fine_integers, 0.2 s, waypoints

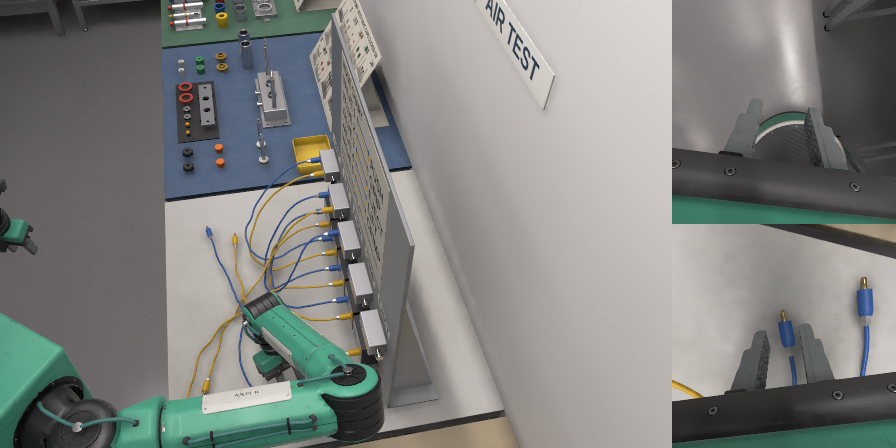R 438 -373 42, -20 -43 -88, -90 43 0, 29. L 394 347 163, 25 9 -96, 34 -94 1, 40. Base. Camera -95 -759 1355, 58 31 -76, 47 -88 0
43822,-37297,4218,14445,-22815,3653,2851,39444,34690,16254,-30267,-5335,-4093,3974,0,0,0

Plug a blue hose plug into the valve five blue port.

43521,-37484,2697,14740,-22751,3729,2492,39464,34699,16247,-30272,-5338,-4092,3974,6,-6,-1
